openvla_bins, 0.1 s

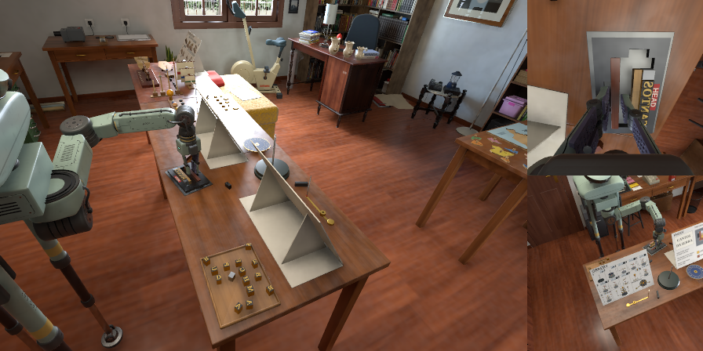R -308 -27 1176, -6 80 60, -77 34 -53, 18. Base. Camera 746, 6 -80 -60

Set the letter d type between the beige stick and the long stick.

128 122 124 128 128 128 39 128 128 128
